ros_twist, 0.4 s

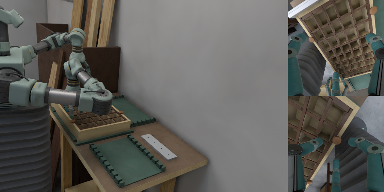R 326 -53 129, 0 0 -100, -99 -17 0, 65, tips 0 -41 147, 35 20 147, -34 20 147. L 395 225 233, 1 0 -100, 96 27 1, 140, tips 0 78 147, 68 -39 147, -67 -38 146. Base. Camera 127 -1247 715, 42 83 -37, 91 -41 11

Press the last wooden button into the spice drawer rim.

right_twist: {linear: {x: 0.052, y: -0.068, z: 0.078}, angular: {x: -0.01, y: 0.00, z: -0.15}}
right_gripper: {position: 0.142}
right_thumb: {thumb_x: 0.000, thumb_y: -0.084, thumb_z: -0.004}
right_index: {index_x: 0.073, index_y: 0.042, index_z: -0.003}
right_middle: {middle_x: -0.073, middle_y: 0.042, middle_z: -0.004}
left_twist: {linear: {x: 0.000, y: 0.000, z: 0.000}, angular: {x: 0.00, y: 0.00, z: 0.00}}
left_gripper: {position: 0.140}
left_thumb: {thumb_x: 0.000, thumb_y: 0.000, thumb_z: 0.000}
left_index: {index_x: 0.000, index_y: 0.000, index_z: 0.000}
left_middle: {middle_x: 0.000, middle_y: 0.000, middle_z: 0.000}
cmd_vel: {linear: {x: 0.000, y: 0.000}, angular: {z: 0.000}}
